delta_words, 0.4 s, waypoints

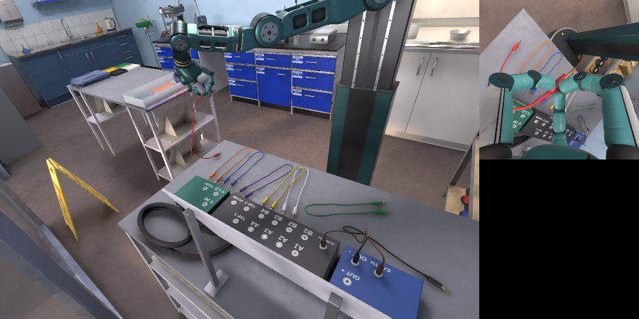R -161 346 901, 42 86 30, 88 -31 -36, 9, tips 0 -15 137, 8 5 134, -12 7 137. Base. Camera 1503, -7 60 79, 99 12 0

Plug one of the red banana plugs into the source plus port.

R up 33 close 9t500503498i500500500m504498497 B500500500
